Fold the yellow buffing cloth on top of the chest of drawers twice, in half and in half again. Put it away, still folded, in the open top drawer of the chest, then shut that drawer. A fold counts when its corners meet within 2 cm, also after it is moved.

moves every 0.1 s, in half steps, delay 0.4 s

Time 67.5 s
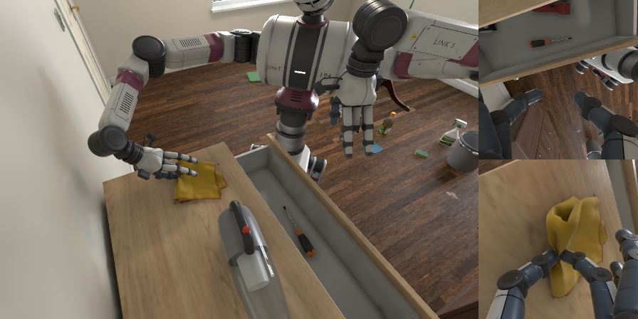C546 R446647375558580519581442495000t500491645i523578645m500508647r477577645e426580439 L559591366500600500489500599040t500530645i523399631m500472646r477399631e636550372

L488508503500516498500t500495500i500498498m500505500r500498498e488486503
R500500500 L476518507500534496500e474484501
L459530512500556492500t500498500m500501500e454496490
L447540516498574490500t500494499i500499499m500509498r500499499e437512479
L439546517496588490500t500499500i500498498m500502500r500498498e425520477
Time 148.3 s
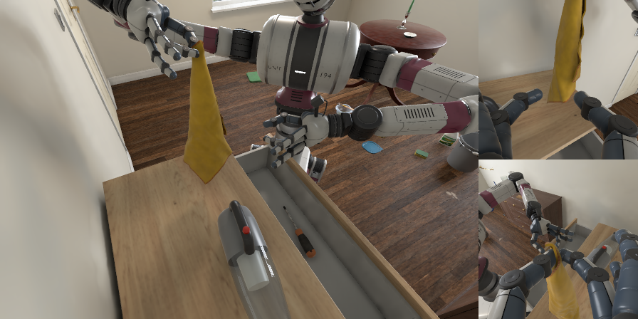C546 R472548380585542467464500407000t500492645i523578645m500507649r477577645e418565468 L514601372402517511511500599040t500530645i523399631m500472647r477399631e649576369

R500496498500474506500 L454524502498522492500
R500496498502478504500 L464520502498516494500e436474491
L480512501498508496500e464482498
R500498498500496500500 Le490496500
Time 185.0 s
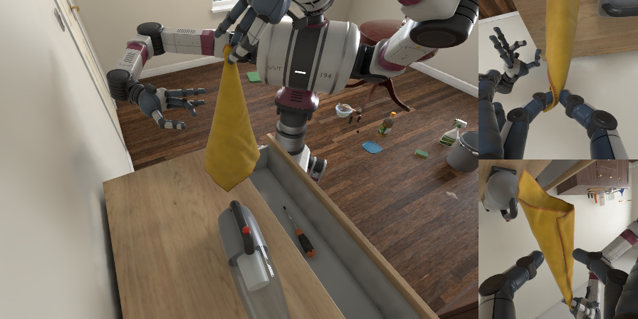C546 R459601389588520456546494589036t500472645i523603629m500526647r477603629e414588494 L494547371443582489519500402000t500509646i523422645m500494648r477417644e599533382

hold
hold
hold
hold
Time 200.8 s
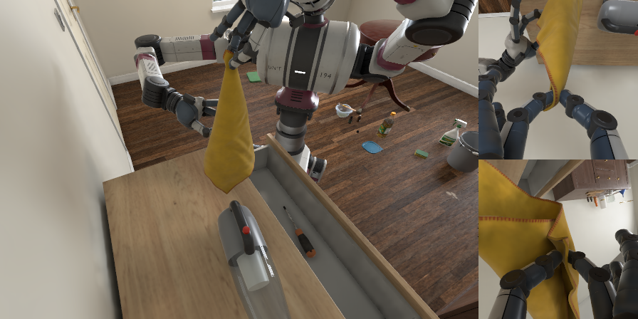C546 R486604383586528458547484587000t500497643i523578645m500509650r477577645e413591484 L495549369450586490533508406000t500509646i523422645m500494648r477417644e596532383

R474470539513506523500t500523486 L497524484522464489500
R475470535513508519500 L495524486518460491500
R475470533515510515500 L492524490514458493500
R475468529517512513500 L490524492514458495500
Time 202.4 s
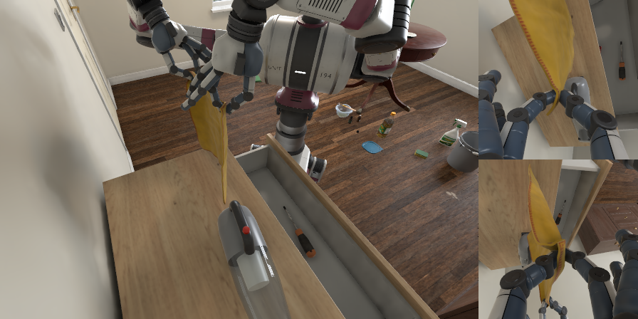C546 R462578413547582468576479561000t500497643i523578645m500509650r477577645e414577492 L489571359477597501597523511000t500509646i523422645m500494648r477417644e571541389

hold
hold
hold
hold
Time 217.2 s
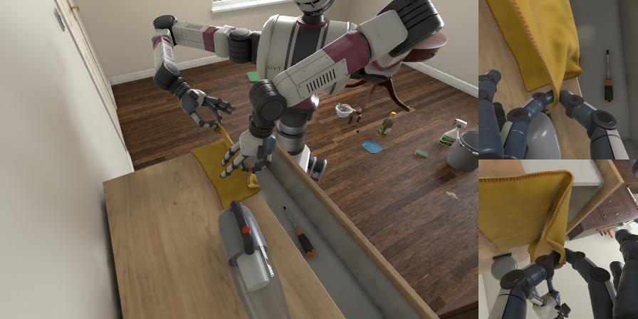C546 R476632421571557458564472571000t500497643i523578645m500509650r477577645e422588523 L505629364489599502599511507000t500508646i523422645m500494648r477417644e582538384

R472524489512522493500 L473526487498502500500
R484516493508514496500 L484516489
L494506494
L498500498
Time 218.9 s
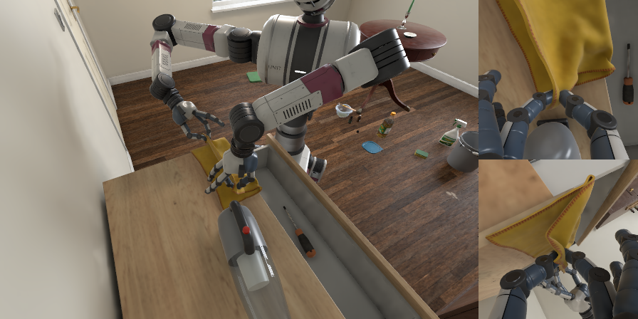C546 R465642416564557449577453543000t500497643i523578645m500509650r477577645e422587522 L494640359490599501599510505000t500508646i523422645m500494648r477417644e572554379

R480514491512520491500 L482522491498502500500
R482514493512520491500 L484522491
R486516495512520491500 L488522494
R488516496512518491500 L492522494
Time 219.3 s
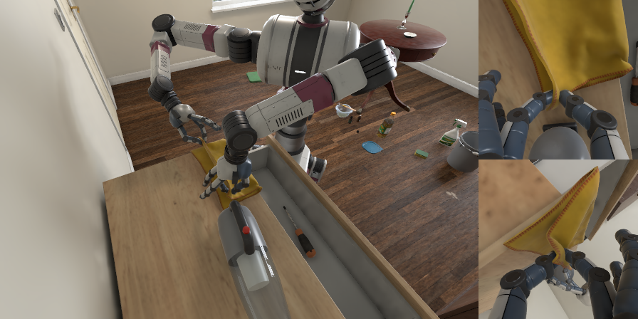C546 R461645413560559445579445527000t500497643i523578645m500509650r477577645e421587521 L490644357490599502599510504000t500508646i523422645m500494648r477417644e567561379

R492510498508512494500 L494514496
L498506498
hold
hold
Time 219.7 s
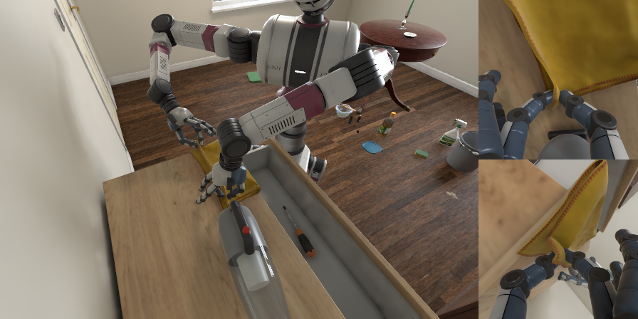C546 R458648412556559442578438513000t500497643i523578645m500509650r477577645e421587521 L487649356490599501599510503000t500508646i523422645m500494648r477417644e565564380

hold
R500498500m500454465 L496500500m500542468r500495497
R502498502t500514492i500506497m500465476r500507497 L494498500t500480488i500494497m500531479r500489493
R504496502t500496499i500514492m500489491r500514492 L494498500t500499496i500484491m500506493r500484488
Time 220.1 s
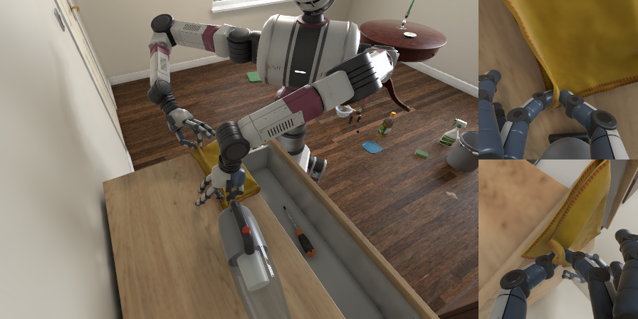C546 R457648412555560442577437508000t500497643i523578645m500509650r477577645e421587521 L487650355490599501599510503000t500508646i523422645m500494648r477417644e564566380

R504496502t500483502i500519489m500508496r500520487 L494500500t500513499i500482489m500487498r500489492e500510498
R504496500t500480503i500515490m500511497 L492500500t500516500i500487491m500483500r500493495e500516496
R504496500t500481503i500511491m500513499r500510493 L492500500t500516500i500489492m500483501r500495496e496518496
R504496500t500491502i500507494m500507501r500505496 L492498500t500508500m500492501
Rt500498501m500502501r500504497 L494500502t500503500i500495496m500498500r500495495
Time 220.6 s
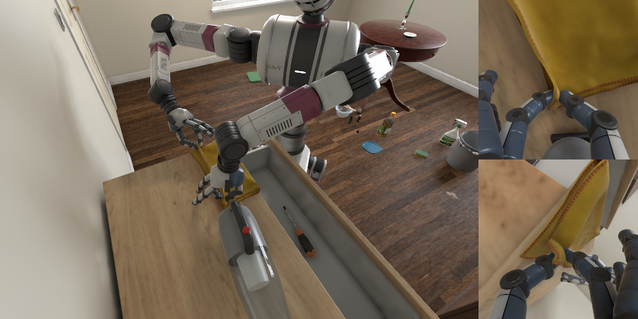C546 R458648412555560442577437508000t500496642i523587640m500510648r477587640e421587521 L486650355490599501599510503000t500509644i523412640m500493646r477407637e563567380

R498498506t500501500r500503498 L494500500r500495496e500512498
R490498510m500499500 L494498498m500501500
R479498517 L496484500
R473498523 L498470502t500499500
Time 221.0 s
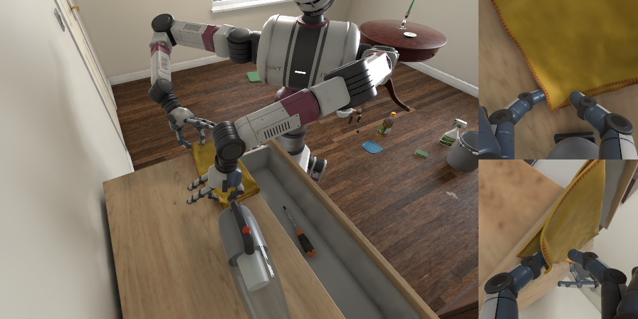C546 R459647412555560442577437508026t500477645i523601630m500521646r477600631e421587521 L484649355490599501599510503029t500524645i523398630m500477647r477402633e562570380

R469496527504504496500 L502462504500504500500
R469496525506508492500 L504462508500510500500
R471494523511514486500 L507464514500518500500
R473494521515518481500e511490520 L509468518498522500500
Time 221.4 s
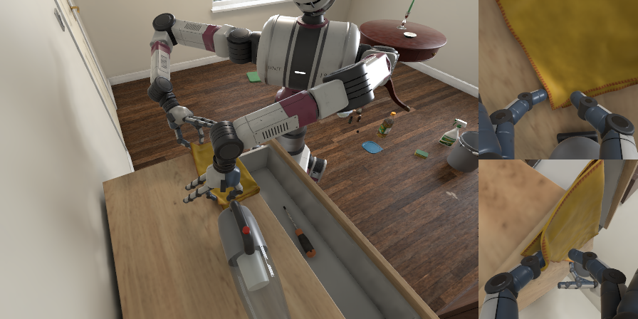C546 R455647415555560442577437508025t500478645i523603629m500520647r477603629e423586525 L483647355490599501599510503029t500524645i523398630m500478647r477397629e562570380

R475492519517522479500e509486514 L509470520498526502500
R479494517517522479500 L509474522498526502500
R481494515517520481500 L511476520498524500500
R483494513515518483500 L509480518498520500500
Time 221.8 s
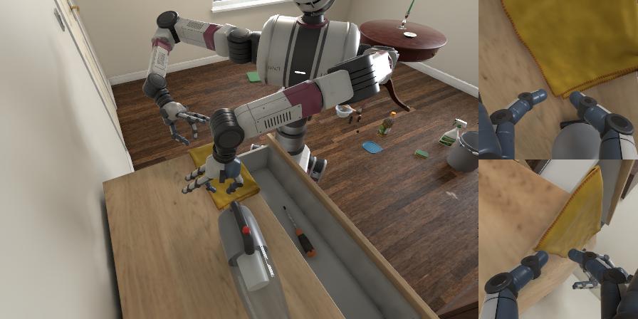C546 R450646420555559441574432501025t500478645i523603629m500520647r477603629e426586529 L484640357490599502599510496028t500524645i523398630m500478647r477397629e564566379

R490496508 L504488510500512500500
R496500504502504496500
R500500500
hold
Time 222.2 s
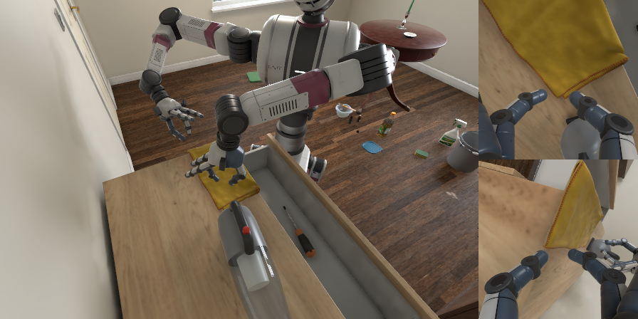C546 R445644423555558440561423481025t500478645i523603629m500520647r477603629e428584532 L486634361489599501597511477028t500523645i523398630m500478647r477397629e568560379

R500498498502500500500t500496500m500504500 L502498500498502500500t500502500m500498500
R502490494510508496500t500490500m500510500 L510492504494514504500
R502480488520520493500 L518486507490528508500
R505466480532530489500 L528476511484544511500e550456492
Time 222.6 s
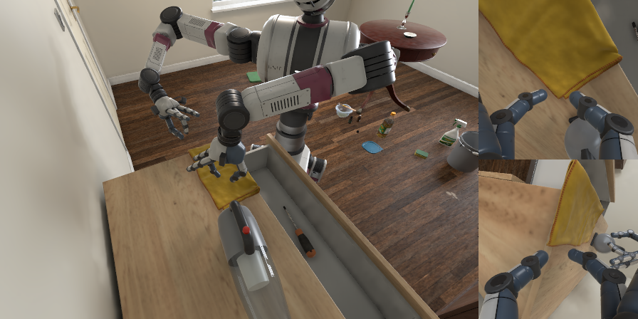C546 R444644425555557439556421475025t500478645i523603629m500520647r477603629e428583533 L487633363489599502595511472028t500523645i523398630m500478647r477397629e569559379

R505458476541538484500 L533470513479556513500e564452491
R505456472543542482500 L537470516475560515500e573460487
R505458470545542482500 L537474516475560515500e577470485
R509464468545540482500 L535480513477560515500e575480485
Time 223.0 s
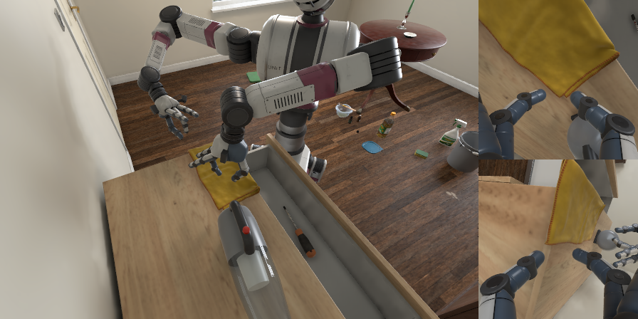C546 R444642423552561440552422466039t500471645i523603629m500528647r477603629e428581532 L488631363487599499592512462031t500525645i523398630m500476647r477397629e573556378

R509470466543542484500 L533484513475560513500
R513476465537546486500 L531492513470558505500
R516478463532548489500 L529496513464556496500
R517482465530548491500 L527500515460554492500
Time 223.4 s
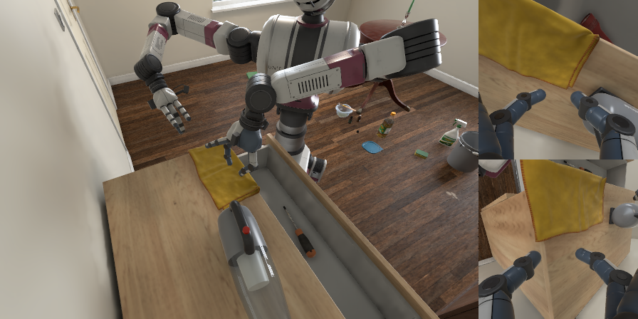C546 R445633418544573447528433431044t500468645i523603629m500530647r477602629e425577527 L496625366473596490566511426031t500525645i523398630m500476647r477397629e588547375

R520486463528550491500 L527504513460554492500
R522488461528550491500 L529508513460554494500
R522490459528550493500 L529512513460554494500
R524492457528550493500e486530401 L528512511460552494500
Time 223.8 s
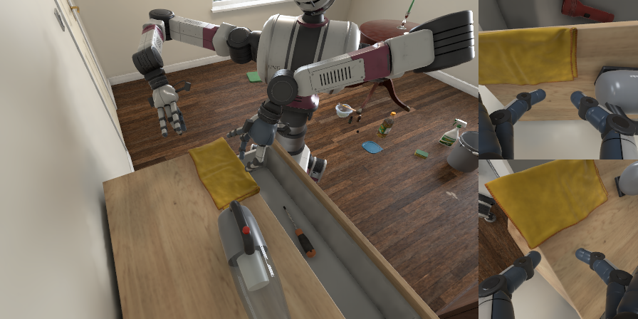C546 R447628410536582456496454411044t500468645i523603629m500530647r477602629e419581515 L502623369463592483527494404031t500525645i523398630m500476647r477397629e599543374

R526496453530552491500e490524398 L527514513460552492500
R528498449532554491500 L529518513460552492500
R532500447532558491500 L530522511462548494500
R536504445526562495500 L526522509464536500500
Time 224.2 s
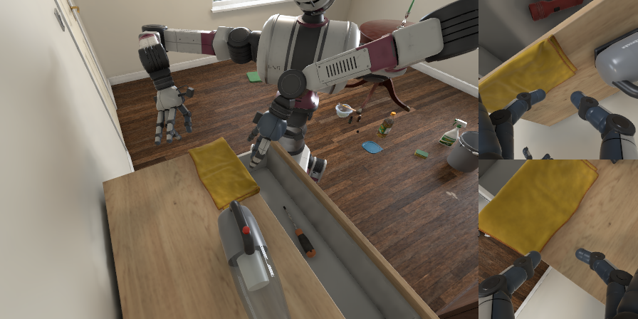C546 R452625401526590464456478413044t500468645i523603629m500530647r477602629e414590494 L509625372457585471483460410031t500525645i523398630m500476647r477397629e604537377

R540510446522564499500 L524526511466524505500
R542514444520564501500e526510399 L520530511472512509500
R546518442518566501500e534510399 L518532507475504513500
R549520440518566501500e538508406 L516532507477502513500
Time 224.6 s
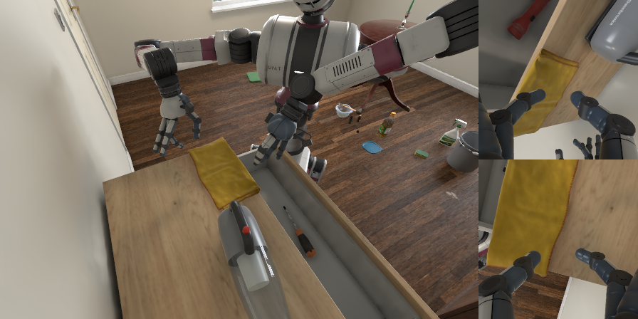C546 R458625391520595477424500435044t500468645i523603629m500530647r477603629e414593470 L515628374448578464452439437031t500525645i523398630m500476647r477397629e608538377

R549522440518566501500e544504408 L516532509479500513500
R549528440518566501500e548494414 L514538509479500513500
R547536438516564501500e549486422 L512544506479500513500
R543544438512560504500e553496426 L510548504483498513500
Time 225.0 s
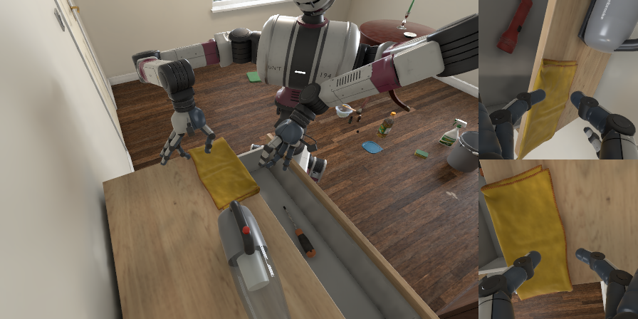C546 R466628380511598483404506472044t500468645i523603629m500530647r477602629e419595454 L519634376441567455452426453031t500525645i523398630m500476647r477397629e608546372

R540548444510552506500e555508432 L508550504487496513500
R532542455508540506500e546512450 L506544502490494512500
R521532469506528504500e535510465 L504532502492496510500
R511518486502514502500 L500516502
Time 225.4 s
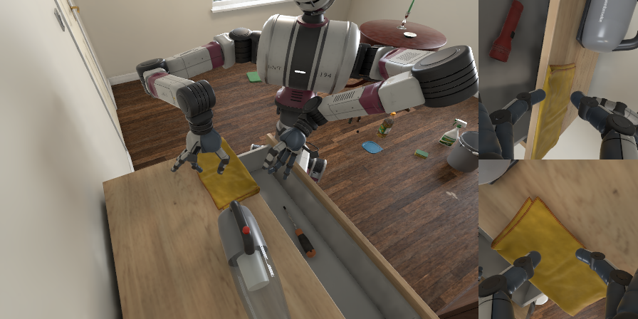C546 R476634367505600494402506521044t500468645i523603629m500530647r477602629e429593435 L522641377435553446459415466031t500525645i523398630m500476647r477397629e603560366

L500506502
R500500500
hold
R500502498
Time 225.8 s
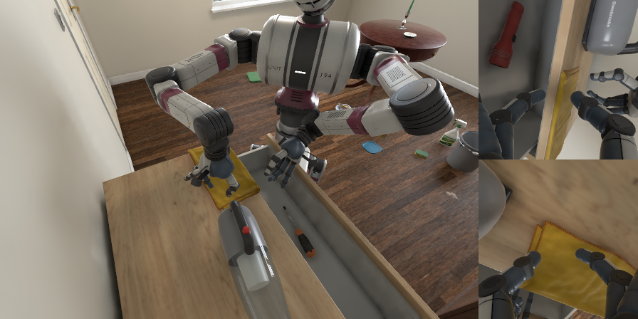C546 R483642357500600500414500550044t500468645i523603629m500530647r477602629e439595423 L523650378432543440468410472031t500525645i523398630m500476647r477397629e598575363

R500514496
R500528494502500502500
R500532492
R502530494
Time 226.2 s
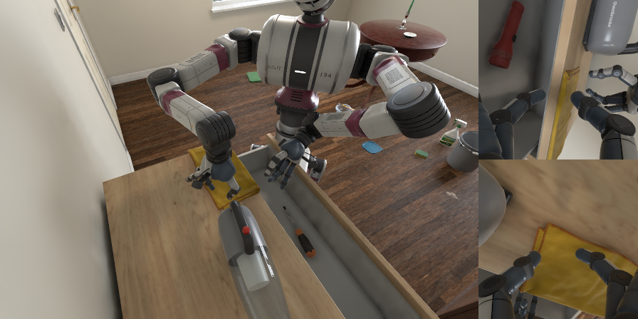C546 R483643357499600500414500552044t500468645i523603629m500530647r477603629e440595422 L523651378432542440468409472031t500525645i523398630m500476647r477397629e598576363

R502522498
R500514500
R500510500e500512502
R500508500
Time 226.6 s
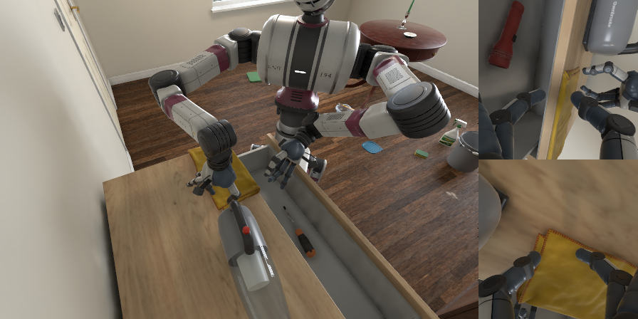C546 R483649355499600501414498552044t500468645i523603629m500530647r477602629e441597422 L523651378432542440468409472031t500525645i523398630m500476647r477397629e598576363

hold
Rt500499500
hold
hold
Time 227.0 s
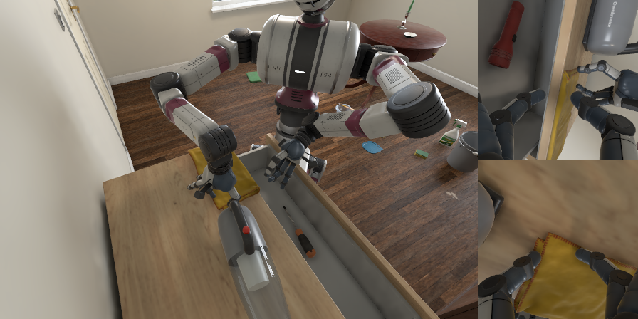C546 R483652355499600501414499552044t500468645i523603629m500530647r477602629e441599422 L523651378432542440468409472031t500525645i523398630m500476647r477397629e598576363

R502504500500502500500t500505500m500495500
R504504500500506500500
R506504502502508500500m500495500
R508504502502506500500t500502500m500499500
R510504502502506500500t500510497i500497503m500484495r500499501
R510506502502508500500t500520494i500494505m500470488r500496504
R508504500t500523491i500494505m500466484r500492506
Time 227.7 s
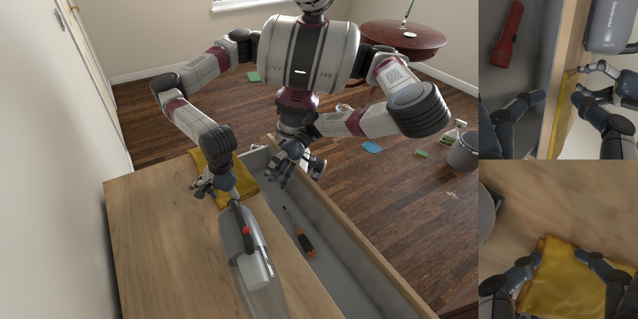C546 R484652355499600500415499553039t500471645i523603629m500527647r477603629e441599422 L523651378432542440468409472031t500525645i523398630m500476647r477397629e598576363

R504502500500504502500t500515495i500494505m500482493r500493506
Rt500506499i500494505m500496501r500494505
R500500500500500500500t500503501i500493505m500501503r500493505
Rt500501501i500493505m500503503
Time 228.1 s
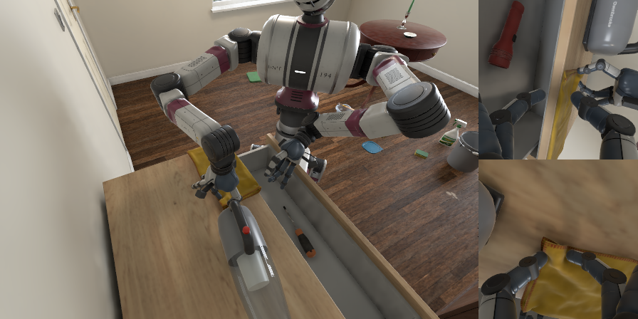C546 R486652356499600501419499558004t500484641i523599632m500506640r477600632e442600421 L523651378432542440468409472031t500525645i523398630m500476647r477397629e598576363

Rt500500501m500504503
Ri500497502m500504503r500498501
Rt500499502i500501499m500504503
Rt500498502i500504497m500504502r500501499
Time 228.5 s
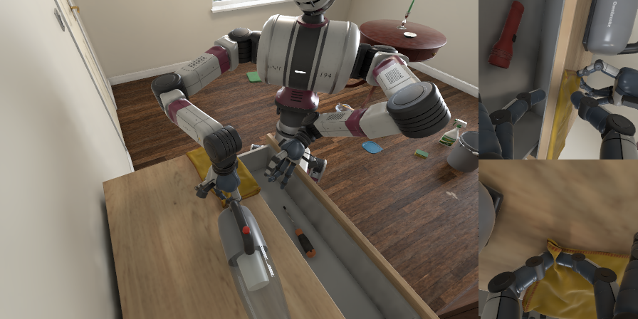C546 R486652355498600501419498559000t500487642i523593637m500504641r477593637e442600421 L523651378432542440468409472031t500525645i523398630m500476647r477397629e598576363

Rr500503498
Ri500504497r500506496
Ri500504497r500506495
Ri500505497m500503501r500506496
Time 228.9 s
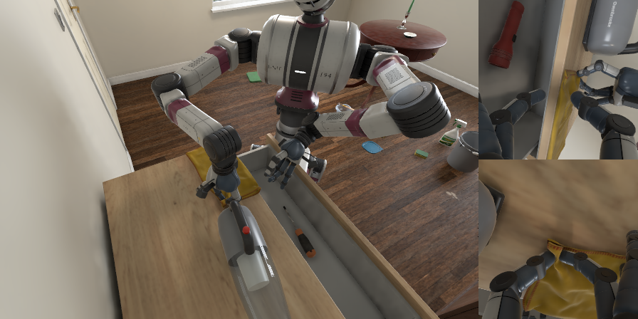C546 R486652355499600501419498559004t500487643i523589640m500508644r477588640e442599421 L523651378432542440468409472031t500525645i523398630m500476647r477397629e598576363

Ri500504497r500505496
Ri500504497r500504497
Rr500503497
Ri500502498
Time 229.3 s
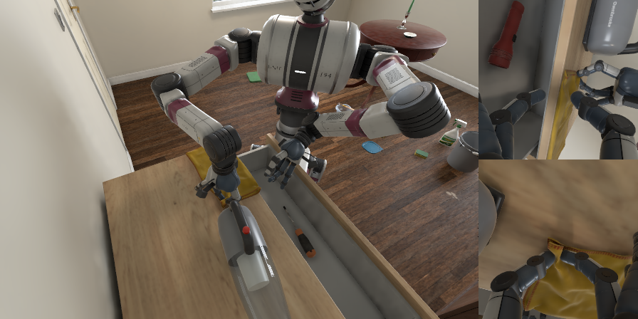C546 R486652355499600501419498559005t500487643i523594636m500510645r477593636e442599421 L523651378432542440468409472031t500525645i523398630m500476647r477397629e598576363

Ri500501499
hold
Ri500501499r500505496
R500502500i500501499
hold
R500504500m500502501
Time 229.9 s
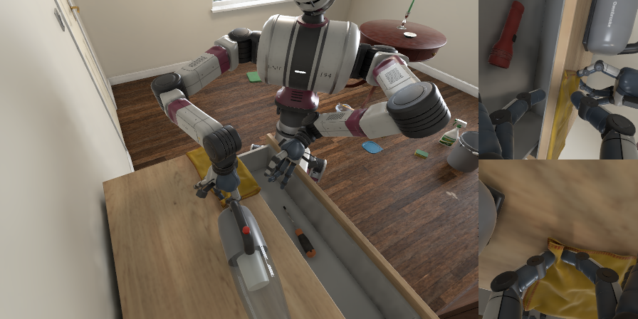C546 R486652355499600501419498559006t500487643i523599632m500511645r477596635e442599421 L523651378432542440468409472031t500525645i523398630m500476647r477397629e598576363

Rt500498501
hold
hold
R500502500
hold
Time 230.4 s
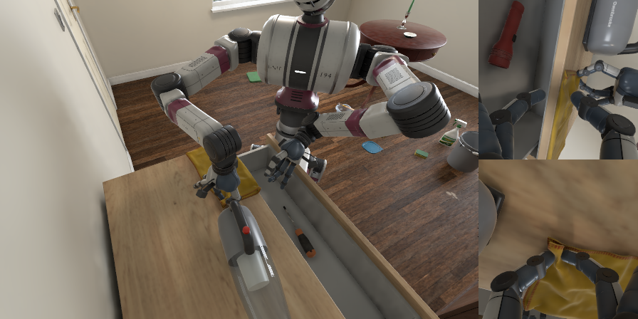C546 R486652355499600501419498559007t500486644i523600631m500511645r477601631e442599421 L523651378432542440468409472031t500525645i523398630m500476647r477397629e598576363

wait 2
R500502500
R500500500
hold
R500500500
R500498500
R500496500
R500490500
R500482500
R500472500t500496501i500503498m500505501r500502498
R500464500t500490501m500511501
R500468500t500491500
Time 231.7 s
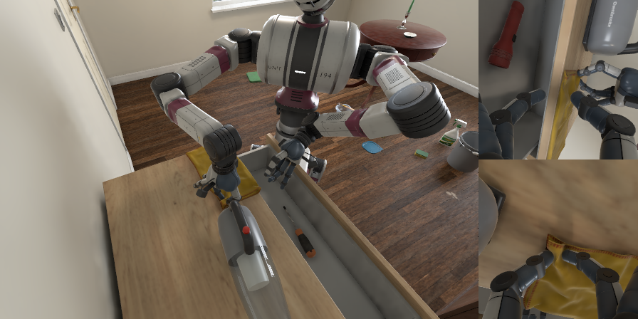C546 R486651356499600501419498559009t500485644i523600631m500512646r477601631e442599420 L523651378432542440468409472031t500525645i523398630m500476647r477397629e598576363

hold
hold
hold
R500500500 L482504491500496500500
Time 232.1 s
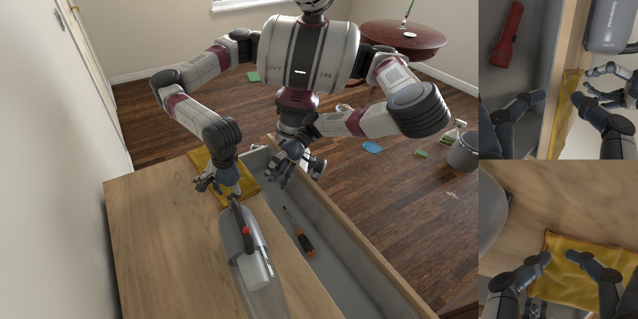C546 R486645356499600501419498559021t500480645i523603629m500519647r477601631e442596420 L523651378432542440468409472031t500525645i523398630m500476647r477397629e598576363

L467510481500492500500
L461510474
L465508475
L471502479
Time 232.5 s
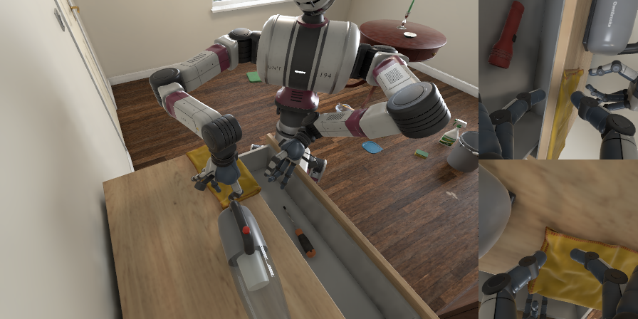C546 R486644355499600501419498559030t500476645i523603629m500523647r477601631e442594420 L522651377433542439469409472031t500525645i523398630m500476647r477397629e597576363

L477498483
L482492489
L490488496
L496486498
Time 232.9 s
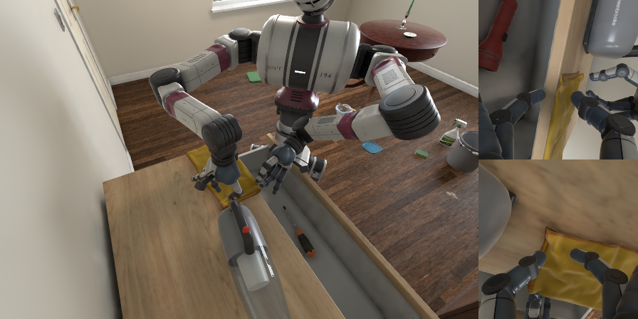C546 R486644355499600501419498559030t500475645i523603629m500523647r477601631e442594420 L514653372434542438469409471031t500525645i523398630m500476647r477397629e594577363

L498486498
L498490498
Lm500503500
hold
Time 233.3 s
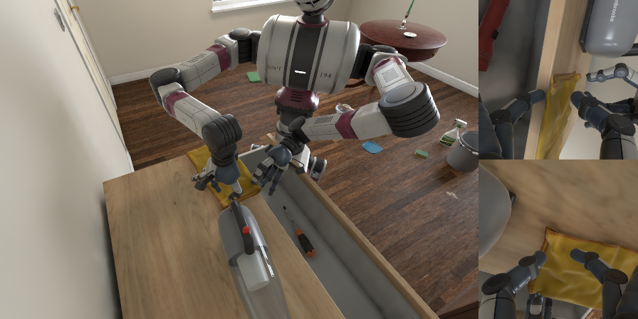C546 R486644355499600501419498559030t500475645i523603629m500523647r477601631e442594420 L512651371434542438469409471032t500525645i523398630m500475647r477397629e593576364

Lm500505499
hold
L502502500m500506499
L504506502
L500518504504498496500m500505499
L494528506508498492500m500501500e484508503
L492532504m500498500e482512503
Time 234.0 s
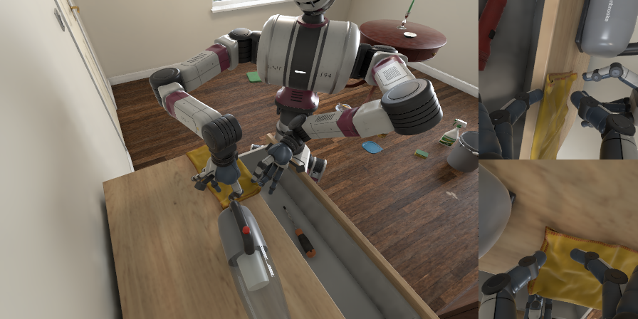C546 R486644355499600501419498559030t500475645i523603629m500523647r477601631e442594420 L512650371434542438469409471034t500525645i523398630m500474647r477397629e594574364

L494532500
L494528498m500497501
L498520498
L504508500
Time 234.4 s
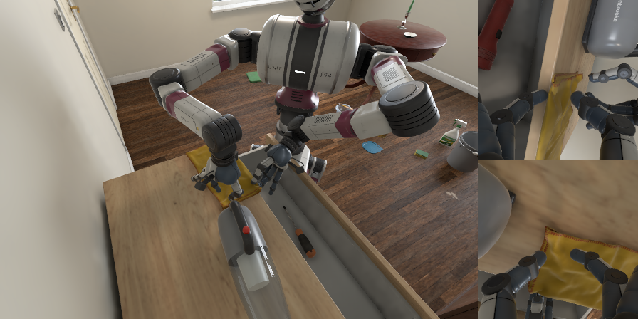C546 R486644355499600501419498559030t500475645i523603629m500523647r477601631e442594420 L511654371436547439467412467029t500525645i523398630m500479646r477397629e592576364

L510502504
L512502506
L512500506
L508494504t500499500
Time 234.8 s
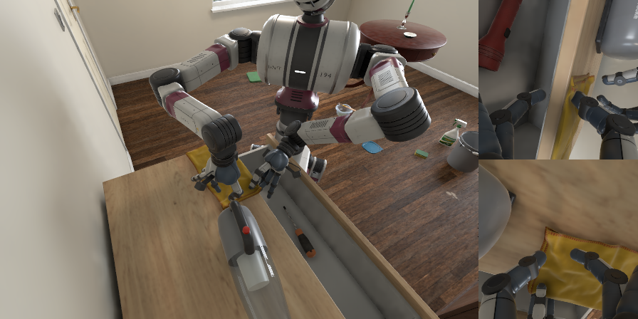C546 R486644355499600501419498559030t500475645i523603629m500523647r477601631e442594420 L511659371436547439467412467031t500525645i523398630m500476647r477397629e590580364

L504486502
L500478498
L498474496
L498480496
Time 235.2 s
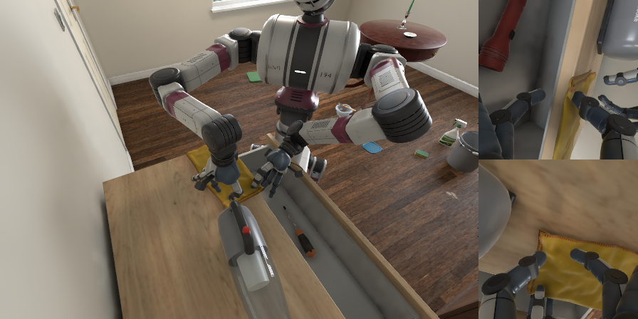C546 R486644355499600501419498559030t500475645i523603629m500523647r477601631e442594420 L513659372436547439467412467033t500527645i523398630m500476647r477397629e591580364

hold
hold
hold
Lt500495500i500499499m500506500
